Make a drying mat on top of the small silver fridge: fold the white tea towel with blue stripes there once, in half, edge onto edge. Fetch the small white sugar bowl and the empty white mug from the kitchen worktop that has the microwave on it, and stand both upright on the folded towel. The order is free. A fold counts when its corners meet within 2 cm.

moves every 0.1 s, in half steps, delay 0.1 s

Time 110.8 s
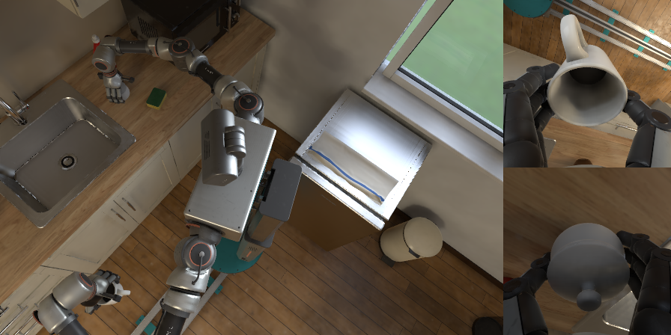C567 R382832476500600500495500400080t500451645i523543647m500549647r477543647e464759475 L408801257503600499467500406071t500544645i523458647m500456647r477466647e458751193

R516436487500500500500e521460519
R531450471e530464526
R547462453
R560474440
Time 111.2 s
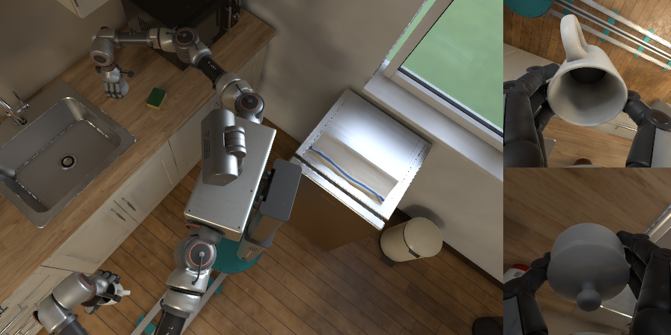C567 R387819471500600500495500400080t500451645i523543647m500549647r477543647e471750482 L409801257503600499467500406071t500544645i523458647m500456647r477466647e458750193

R568480434
R570482431
R570480431
R570482431
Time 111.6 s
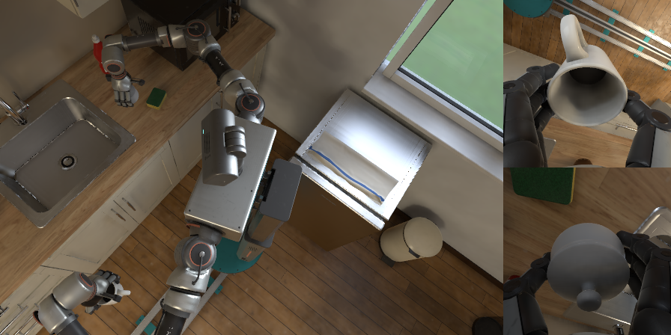C567 R402814457499600501495501400080t500451645i523543647m500549647r477543647e480747488 L409801257503600499467500406071t500544645i523458647m500456647r477466647e458750193

R568482431
R565482434
R561484439e515488507
R547488453e508490503
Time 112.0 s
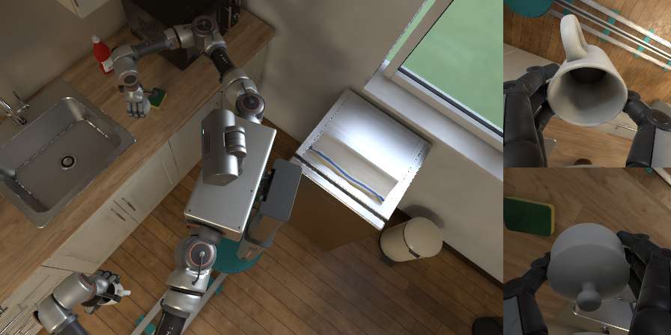C567 R417810442499600501495501400080t500451645i523543647m500549647r477543647e485745490 L409801257503600499467500406071t500544645i523458647m500456647r477466647e458751193

R529492470e504496501
R514496486e502498501 Le500504500
hold
hold
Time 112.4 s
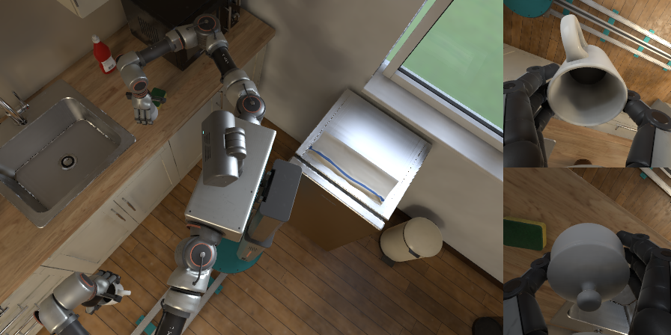C567 R423809437500600500495500400080t500451645i523543647m500549647r477543647e486745491 L409801257503600499467500406071t500544645i523458647m500456647r477466647e458752193

hold
hold
B500500497
B500500492
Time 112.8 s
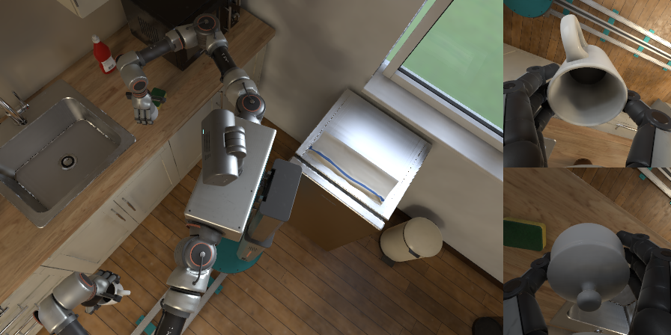C567 R423809437500600500495500400080t500451645i523543647m500549647r477543647e486745491 L408801257503600499466500406071t500544645i523458647m500456647r477466647e458751193

B500500487
B500500482
B500500476
B500500471
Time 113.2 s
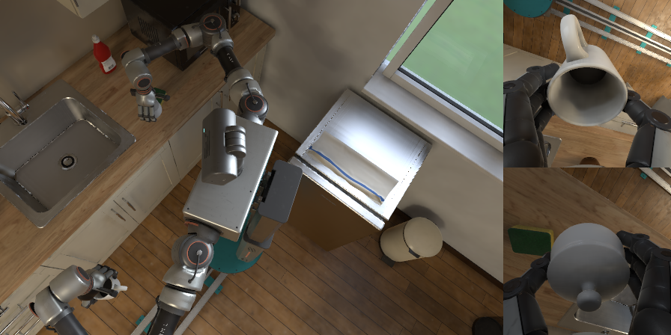C567 R428809442500600500489500401080t500451645i523543647m500549647r477543647e495745492 L404801264503600499461500408071t500544645i523458647m500456647r477466647e450751197

B500500466
B500500461
B500500456
B500500451
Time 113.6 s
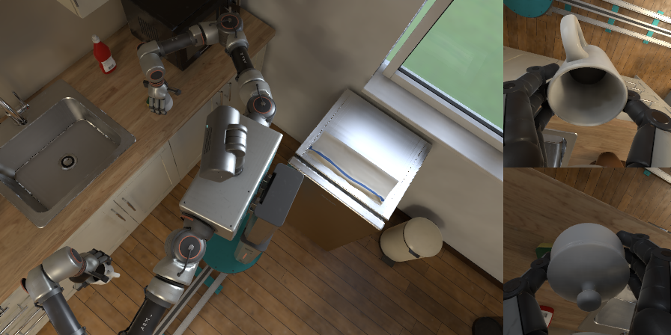C567 R439809451500600500479500402080t500451645i523543647m500549647r477543647e508745494 L397801276502600498452500412071t500544645i523458647m500456647r477466647e438751204

B500500447
B500500443
B500500440
B500500436
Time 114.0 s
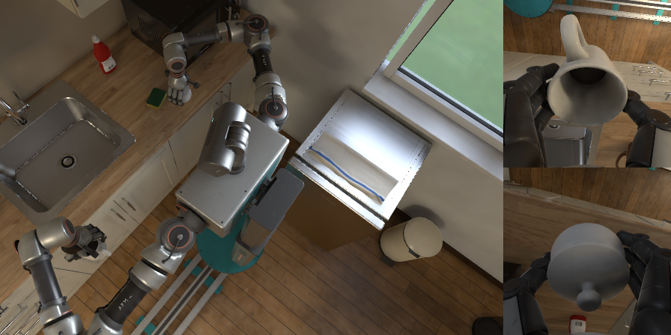C567 R459809464500600500463500407080t500451645i523543647m500549647r477543647e533745495 L388801298502600498438500422071t500544645i523458647m500456647r477466647e418751219

B500500432
B500500429
Li500513499r500504499 B500500426
B500500424
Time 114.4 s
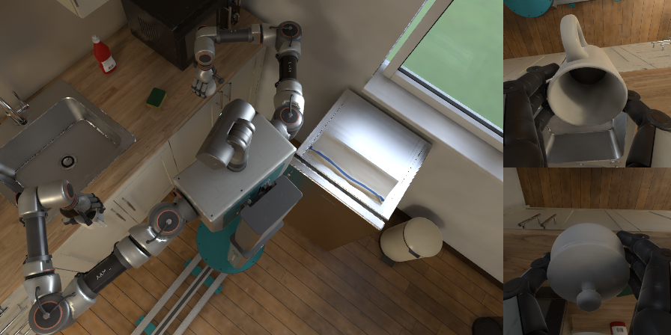C567 R491809475500600500442500419080t500451645i523543647m500549647r477543647e574745487 L382801332502600497421500439071t500544645i523458647m500456647r477466647e390751251

B500500422
B500500420
B500500418
B500500417
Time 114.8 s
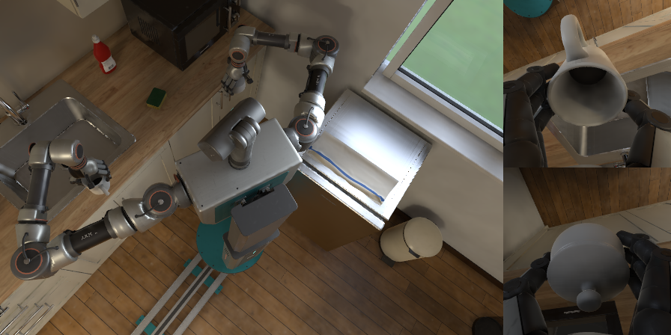C567 R526809479500600500424500435080t500451645i523543647m500549647r477543647e608745469 L385801367501600497408500460071t500544645i523458647m500456647r477467647e372751287

B500500416
B500500416
B500500416
B500500416
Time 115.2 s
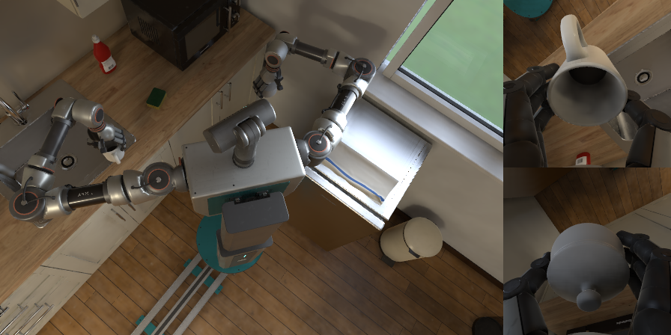C567 R562809473500600500410500457080t500451645i523543647m500549647r477543647e639745443 L397801401500600497401500485071t500544645i523458647m500456647r477467647e364751327

B500500416
B500500417
B500500419
B500500421
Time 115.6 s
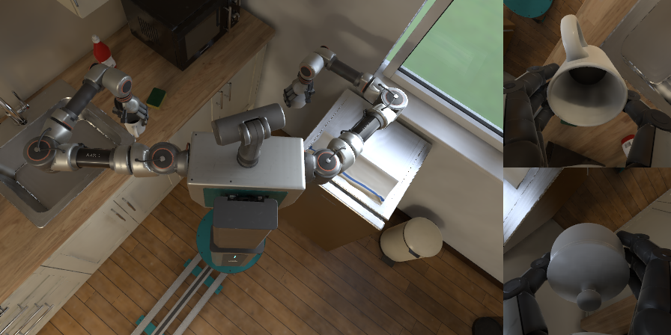C567 R595809459500600500402500482080t500451645i523543647m500549647r477543647e662745410 L417801432499600497401500511071t500544645i523458647m500456647r477467647e366751368

B500500422
B500500424
B500500427
B500500431
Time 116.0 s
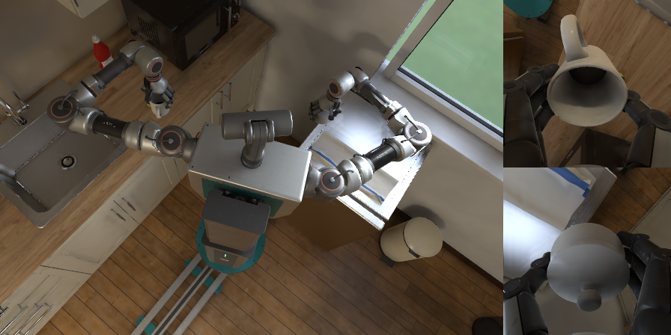C567 R618809441500600500400500503080t500451645i523543647m500549647r477543647e672745384 L439801451499600497405500531071t500544645i523458647m500456647r477467647e374751396

B500500434
B500500437
B500500440
B500500444
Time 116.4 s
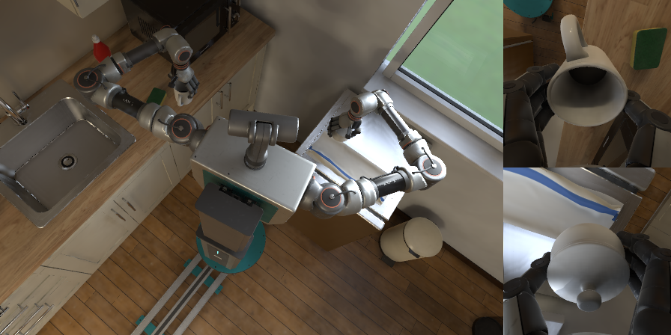C567 R637809420500600500403500523080t500451645i523543647m500549647r477543647e678745352 L463801466498600497413500550071t500544645i523458647m500456647r477467647e389751426

B500500449
B500500454
B500500458
B500500462
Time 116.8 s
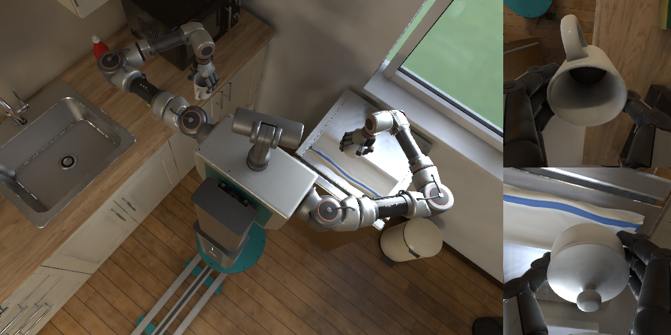C567 R649809399500600500408500539080t500451645i523543647m500549647r477543647e678745322 L485801474498600498423500564071t500544645i523458647m500456647r477467647e408751450

B500500467
B500500473
B500500478
B500500483
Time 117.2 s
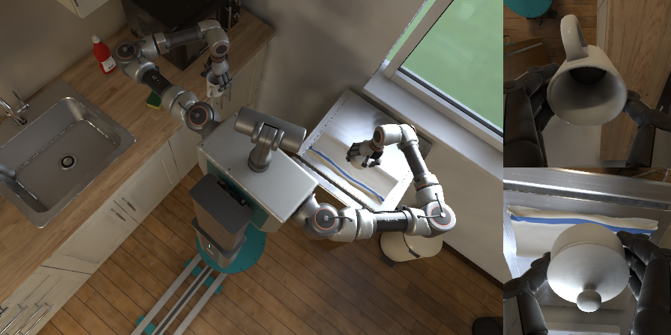C567 R654809389500600500411500546080t500451645i523543647m500549647r477543647e676745310 L496801477498600498428500570071t500544645i523458647m500456647r477466647e416751458

B500500489
B500500495
hold
hold
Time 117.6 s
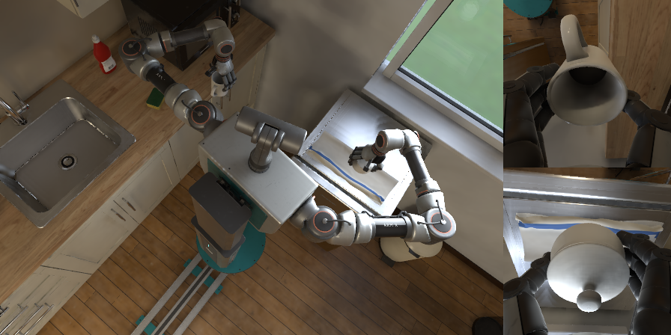C567 R655809385500600500413500549080t500451645i523543647m500549647r477543647e675745305 L500801478498600498430500572071t500544645i523458647m500456647r477466647e421751461

R503500500 L515500494
R508504499 L534504486
R516510500 L559508478
R520512501 L582510471
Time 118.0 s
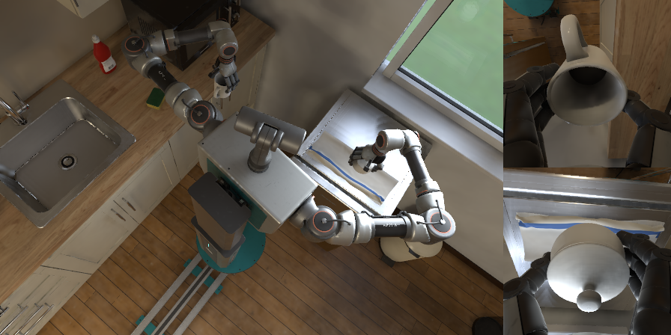C567 R656810385500600500413500549080t500451645i523543647m500549647r477543647e675745305 L507802475498600498430499572071t500544645i523458647m500456647r477467647e426748467

R523514503 L594512465
R524516501 L598514463
R523516500 L598514463e610464557
R523514500 L598514460e617468549
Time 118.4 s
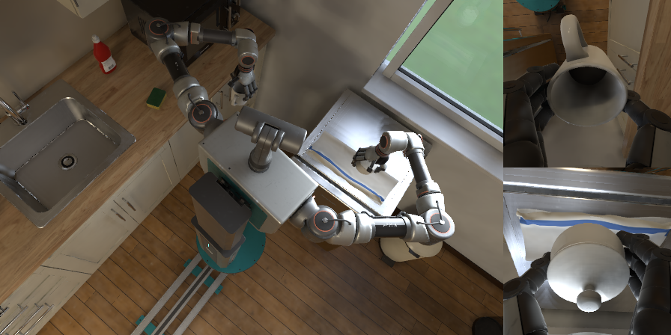C567 R661814386500600500413500549080t500451645i523543647m500549647r477543647e675747305 L526806468497600498430499572071t500544645i523458647m500456647r477466647e442742478

R523514500 L600514462e619474541
R523514500 L600514462
R523514500 L598514463
R524514501 L598514463
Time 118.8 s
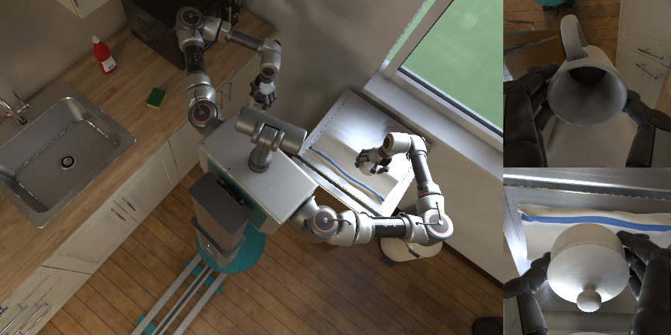C567 R667818386500600500413500549080t500451645i523543647m500549647r477543647e675749304 L551810459497600498430499572071t500544645i523458647m500456647r477467647e476736489

R522514502 L600514462
R522514502 L601514463e618498496
R523514500 L600514464e614502488
R524514501 L598514463e609508482
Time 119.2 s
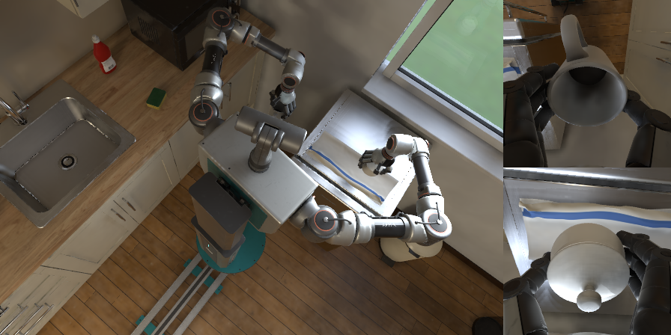C567 R672821387500600500413500549080t500451645i523543647m500549647r477543647e675750305 L573813451497600498430499572071t500544645i523458647m500456647r477466647e503736489

R523516500 L598514463e603510477
R523514500 L601514463e600508470
R523514500 L600514462
R522514502 L598512463
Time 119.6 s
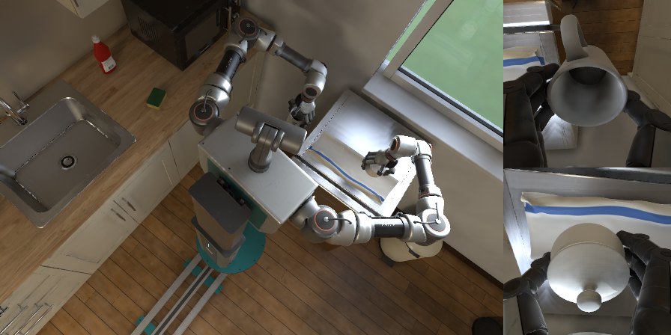C567 R678825387500600500413500549080t500451645i523543647m500549647r477543647e675752306 L595817443497600498430499572071t500544645i523458647m500456647r477466647e526738482

R523514503 L598514463
R523514503 L600514464
R522514502 L600514464
R523514500 L600512464
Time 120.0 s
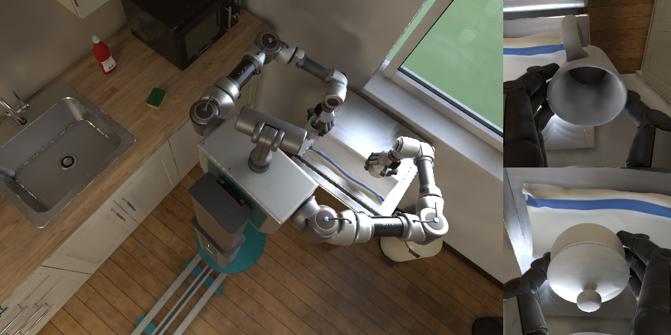C567 R683829388500600500413500549080t500451645i523543647m500549647r477543647e675754307 L617821435497600498430499572071t500544645i523458647m500456647r477467647e546743471

R523514500 L598514463
R523514500 L598514463
R520518501 L593518467
R517522501 L582522471
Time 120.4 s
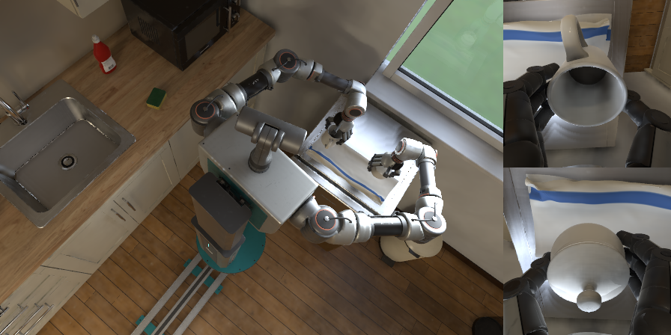C567 R688833388500600500413500549080t500451645i523543647m500549647r477543647e675756308 L638825427497600498430499572071t500544645i523458647m500456647r477467647e563750454

R512534502 L556534481
R507546501 L532546489
R502554501 L514554498
R499554502 L504554501
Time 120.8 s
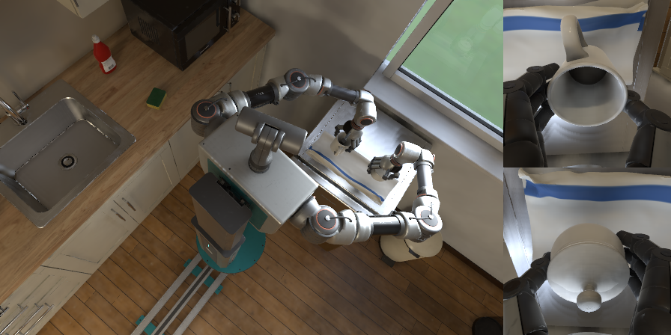C567 R690841388500600500413500549080t500451645i523543647m500549647r477543647e674759310 L647833424497600498430499572071t500544645i523458647m500456647r477467647e569756444

R500540500 L499542502
R498526499 L499526502
R498510499 L498512499
L498500499
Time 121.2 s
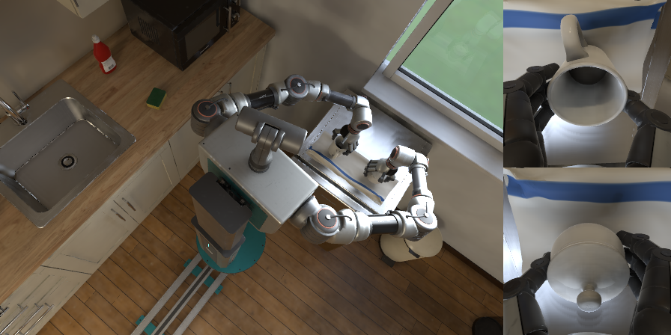C567 R690850388500600500413500549080t500451645i523543647m500549647r477543647e673764312 L647842424498600498430500572071t500544645i523458647m500456647r477467647e570762441

hold
hold
L500498500
R500502500 L500502500
R500506500 L500506500
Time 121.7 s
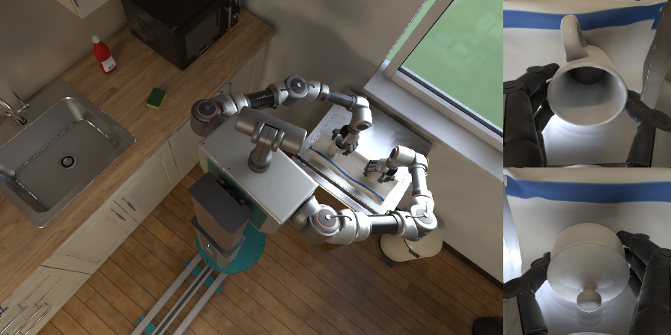C567 R690850388500600500413500549080t500451645i523543647m500549647r477543647e673764312 L647842425498600498430500572071t500544645i523458647m500456647r477467647e570763441

R498508499 L500506500
R498506499 L498506499
hold
R500498500 L500498500
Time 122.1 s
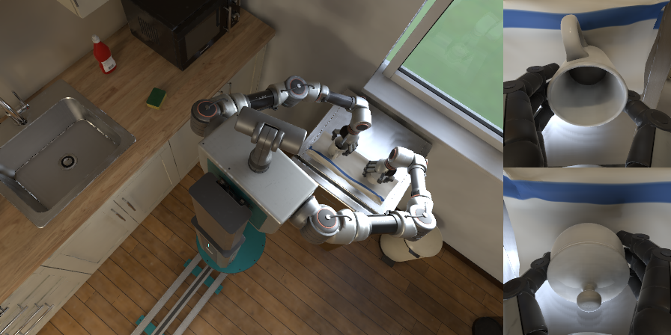C567 R690852388500600500413500549080t500451645i523543647m500549647r477543647e673765312 L647843424498600498430500572071t500544645i523458647m500456646r477467647e570763440

hold
hold
R500496500
hold
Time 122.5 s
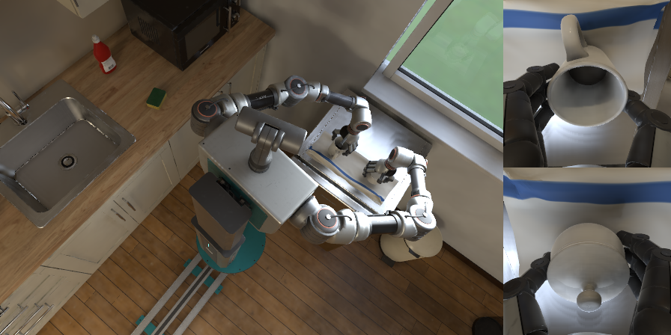C567 R690852388500600500413500549080t500451645i523543647m500549647r477543647e673765312 L647843424498600498430500572071t500544645i523458647m500456646r477467647e570763440

hold
R500500500t500513500i500492500m500492500r500492500 L500500500t500488499i500510499m500507499r500503499
Rt500504500i500498500m500498500r500498500 Lt500496500i500503500m500502500r500501500
Rt500499500i500501500m500501500r500501500 Lt500501500i500499500m500499500r500499500
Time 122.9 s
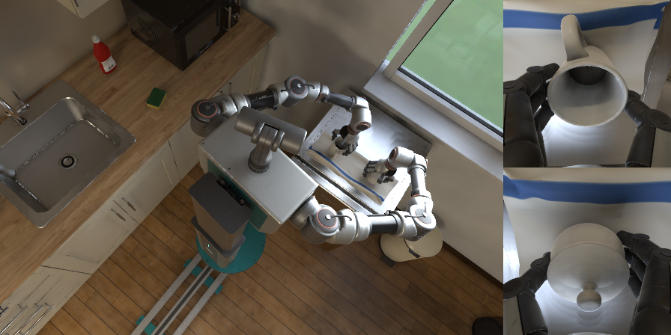C567 R690852388500600500413500549082t500450645i523544647m500550647r477544647e673765312 L647843424498600498430500572073t500545645i523458647m500455646r477466647e570763440

Rt500499500i500501500m500501500r500501500 Lt500501500i500499500m500499500r500498500
Rt500499500i500502500m500502500r500502500 Lt500501500i500498500m500498500r500498500
Rt500498500i500502500m500502500r500502500 Lt500502500i500498500m500497500r500497500
Rt500495500i500509500m500506500r500509500 Lt500506500i500494500m500494500r500492500
Rt500488500i500513500m500511500r500513500 Lt500512500i500489500m500489500r500481500
Ri500513500m500511500r500513500 Lt500511500i500489499m500489500r500481500
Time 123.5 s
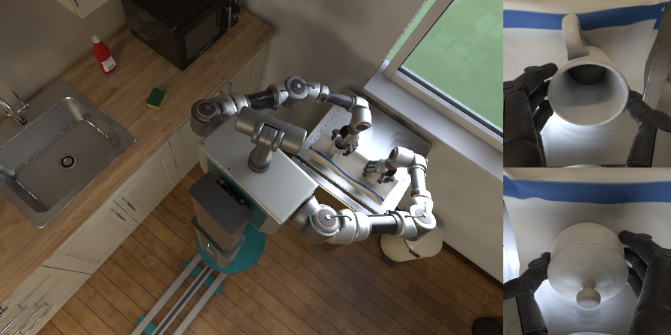C567 R690852388500600500413500549088t500447645i523548647m500553647r477548647e673765312 L647843424498600498430500572079t500548645i523454647m500451646r477462647e570763440

Rt500493500m500505500 Lt500507500m500494500
Lm500499500
Rt500499500m500499500
Li500499500
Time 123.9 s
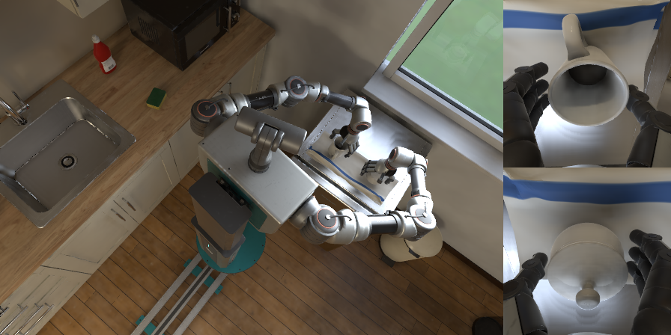C567 R690852388500600500413500549106t500438645i523561647m500562647r477560647e673765312 L647843424498600498430500572098t500558645i523444646m500442646r477444647e570763440

hold
R500496500 L500498500
R500486500 L500486500
R500472500 L500470500
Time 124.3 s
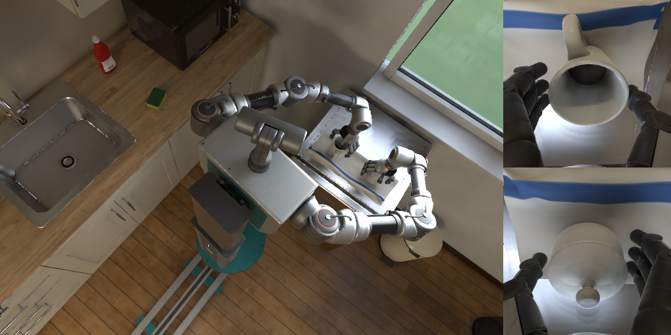C567 R690851388500600500413500549106t500437645i523561647m500561647r477561647e673765312 L647843424498600498430500572098t500558645i523443646m500442646r477444647e570763440

R500450500 L500450500
R498432499 L498432499
R498422499 L497424500
R498422493 L493422499
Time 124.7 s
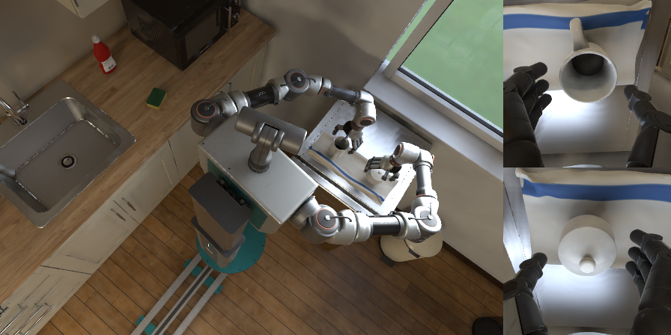C567 R690837388500600500413500549106t500437645i523561647m500561647r477561647e674758309 L647828424498600498430500572098t500558645i523443646m500443646r477444647e569754444

R492426481 L481424492
R487430464 L466430485
R480436445 L447436481
R474442433 L433440475
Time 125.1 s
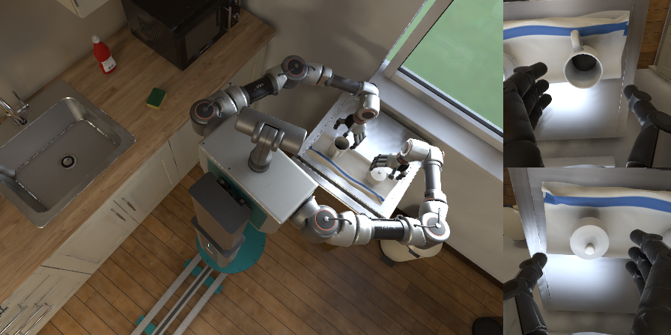C567 R687821381501600500413500549106t500437645i523561647m500561647r477561647e675751299 L640812422498600499430500572098t500558645i523443646m500443646r477444647e564743452

R472446429 L430446472
R475452434 L436452475
R483466451 L451464481
R490478471 L469478488
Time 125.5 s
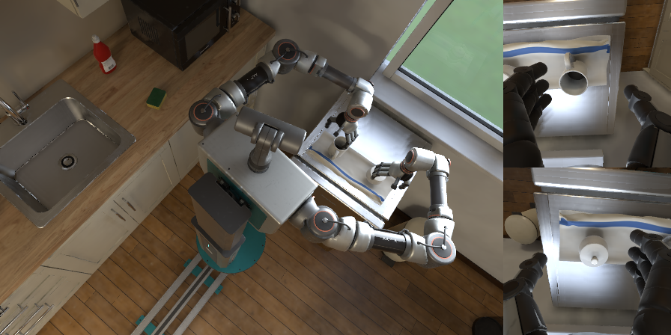C567 R682811368501600501413500549106t500437645i523561647m500561647r477561647e673748286 L627802416499600499430500572098t500558645i523443646m500443646r477444647e558736459

R496492486 L488492496
L497500500
hold
hold
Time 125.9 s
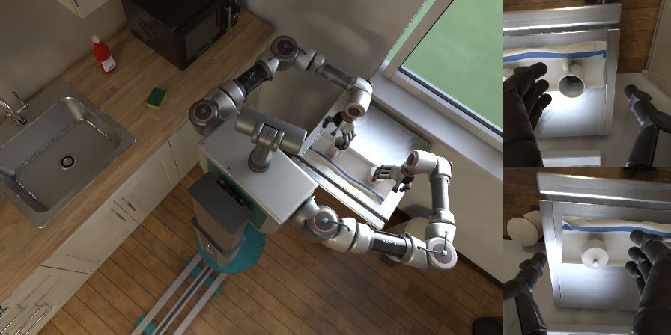C567 R681809365500600500413500549106t500437645i523561647m500561647r477561647e672747282 L624801415498600498430500572098t500558645i523443646m500443646r477444647e556733461

hold
hold
hold
hold
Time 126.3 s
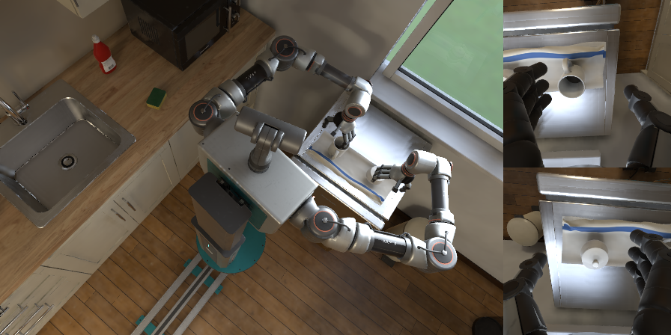C567 R681809365500600500413500549106t500437645i523561647m500561647r477561647e672747282 L624801415498600498430500572098t500558645i523443646m500443646r477444647e556734461

hold
hold
hold
hold
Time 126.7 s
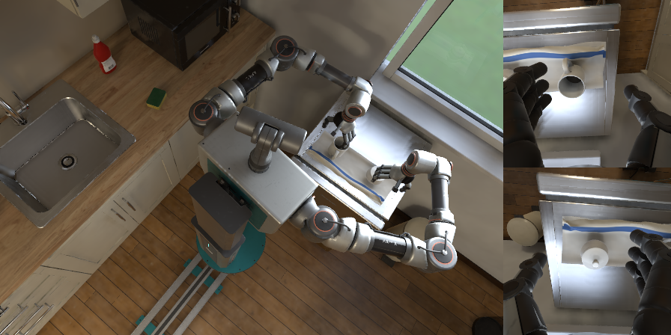C567 R681809365500600500413500549106t500437645i523561647m500561647r477561647e672747283 L624801415498600498430500572098t500558645i523443646m500443646r477444647e556734461

hold
hold
hold
hold
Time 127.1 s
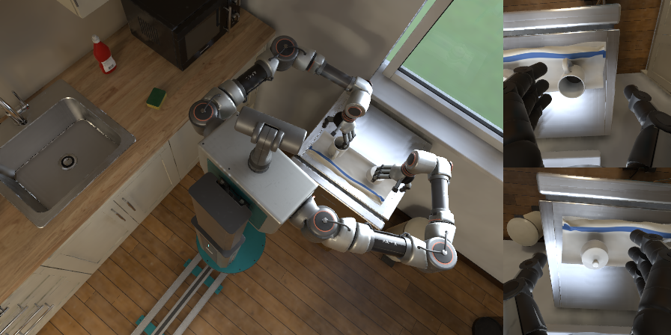C567 R681809365500600500413500549106t500437645i523561647m500561647r477561647e672747283 L624801415498600498430500572098t500558645i523443646m500443646r477444647e556734461

done
